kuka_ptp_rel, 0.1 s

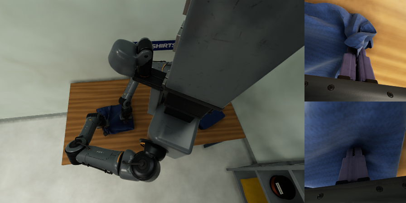R joints 59 20 -118 89 -37 -27 23, 341 -49 22, 8 18 -98, -80 -58 -17, 2. L joints 73 13 -121 77 -46 -10 101, 459 66 78, 6 -9 -99, 80 59 -1, 8. Torso joints 609. Base. Camera 55 273 1271, 10 -44 -89, -93 -37 8

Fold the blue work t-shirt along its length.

R: GRIP(6.0)
L: PTP_REL {A1 0.23, A2 0.42, A3 0.01, A4 0.56, A5 0.22, A6 -0.46, A7 -0.06}
L: GRIP(6.7)
